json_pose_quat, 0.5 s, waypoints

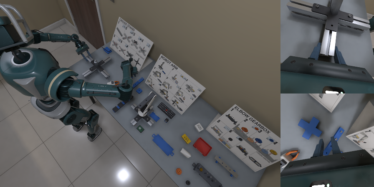R 511 -353 79, 30 -10 -95, 53 -81 25, 24. L 470 113 24, -17 -72 -68, -97 22 0, 40. Base. Camera -97 -740 1158, 41 20 -89, 53 -85 5
{"right": {"position": [0.511, -0.353, 0.079], "rotation": [0.093, 0.942, 0.295, 0.130], "gripper": 0.024}, "left": {"position": [0.470, 0.113, 0.024], "rotation": [0.315, 0.570, -0.716, 0.250], "gripper": 0.040}, "base": [0.000, 0.000, 0.000]}

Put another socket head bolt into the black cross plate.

{"right": {"position": [0.519, -0.406, 0.057], "rotation": [0.124, 0.905, 0.384, 0.133]}, "left": {"position": [0.469, 0.114, 0.024], "rotation": [0.316, 0.571, -0.716, 0.247], "gripper": 0.028}}
